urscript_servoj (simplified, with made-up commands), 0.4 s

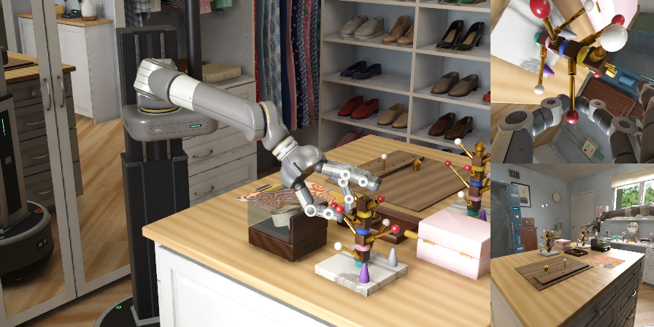R joints 18 76 68 53 -59 43 -49, 934 231 191, 53 52 -68, 29 64 71, 3, tips 0 -14 176, 30 98 175, 0 12 178, -30 98 176. Torso joints 851. Base. Camera 2212 -432 823, -89 30 -34, 33 95 -2
servoj([0.3082, 1.3274, 1.1932, 0.9175, -1.0373, 0.7443, -0.8632])
rq_move(250)
set_thumb([0.000, -0.014, 0.176])
set_index([0.030, 0.098, 0.175])
set_middle([0.000, 0.012, 0.178])
set_ring([-0.030, 0.098, 0.176])
set_torso([0.851])
set_base([0.000, 0.000, 0.0000])

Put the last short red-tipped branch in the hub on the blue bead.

servoj([0.2873, 1.3565, 1.2214, 0.8475, -1.0207, 0.8089, -0.9702])
rq_move(255)
set_thumb([0.000, -0.009, 0.173])
set_index([0.030, 0.099, 0.175])
set_middle([0.000, 0.003, 0.174])
set_base([0.000, 0.000, 0.0002])
